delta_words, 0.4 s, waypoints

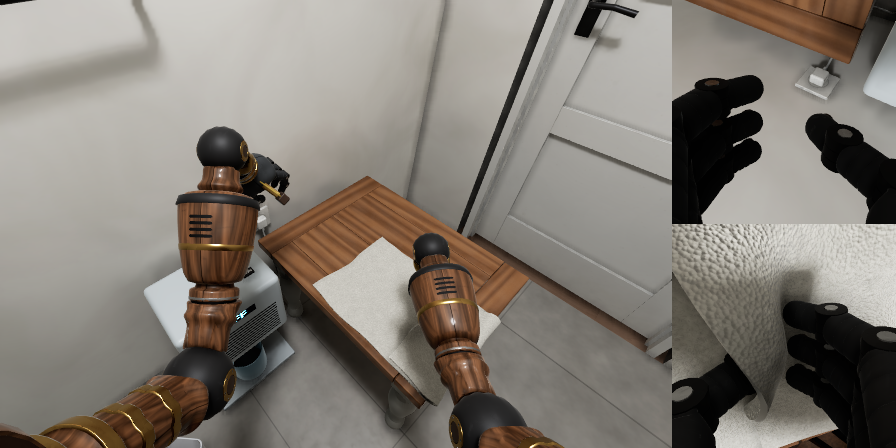R 243 772 405, 18 96 -22, 61 -29 -74, 3, tips 0 -11 145, 23 9 146, 0 10 148, -23 7 146. L -156 492 586, 10 82 56, -65 48 -59, 26, tips 0 23 145, 23 -21 146, 0 -21 146, -23 -21 146. Head 3 46. Camera 1264, 0 72 70, 100 0 0

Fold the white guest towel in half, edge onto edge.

R left 30 up 6 away 38 tipnear 2 cw 1 tipright 1 close 3t500501499i500499500m500498499r500501500 L right 0 open 1t500501500i500500500m500499500r500500500
